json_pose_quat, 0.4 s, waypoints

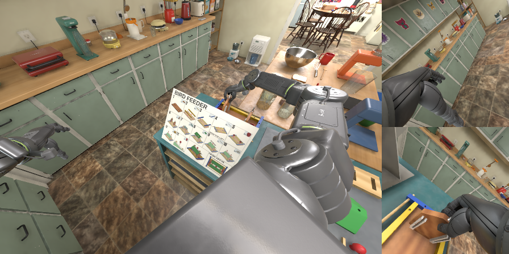R 479 -574 130, 0 6 -100, 96 26 1, 7, tips 12 28 104, 20 46 105, 4 47 106, -8 36 47, -18 35 43. L 532 172 276, 25 -6 -97, -93 25 -26, 81, tips 13 10 103, 18 -89 104, 3 -90 105, -11 -90 102, -24 -88 86. Base. Head -35 52. Camera 115 -45 640, 50 -35 -79, -57 -82 0
{"right": {"position": [0.479, -0.574, 0.130], "rotation": [0.019, -0.606, -0.795, -0.022], "gripper": 0.007, "thumb": [0.012, 0.028, 0.104], "index": [0.020, 0.046, 0.105], "middle": [0.004, 0.047, 0.106], "ring": [-0.008, 0.036, 0.047], "little": [-0.018, 0.035, 0.043]}, "left": {"position": [0.532, 0.172, 0.276], "rotation": [0.080, -0.603, 0.787, -0.103], "gripper": 0.081, "thumb": [0.013, 0.010, 0.103], "index": [0.018, -0.089, 0.104], "middle": [0.003, -0.090, 0.105], "ring": [-0.011, -0.090, 0.102], "little": [-0.024, -0.088, 0.086]}, "base": [0.000, 0.000, 0.000], "head": [-0.611, 0.907]}

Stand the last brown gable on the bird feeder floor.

{"right": {"position": [0.479, -0.572, 0.130], "rotation": [0.011, -0.606, -0.796, -0.011], "gripper": 0.000, "thumb": [0.014, 0.047, 0.097], "index": [0.018, 0.037, 0.102], "middle": [0.005, 0.038, 0.101], "ring": [-0.008, 0.035, 0.047], "little": [-0.018, 0.034, 0.044]}, "left": {"position": [0.532, 0.172, 0.277], "rotation": [0.078, -0.604, 0.787, -0.104]}, "base": [0.001, 0.000, 0.000], "head": [-0.617, 0.907]}
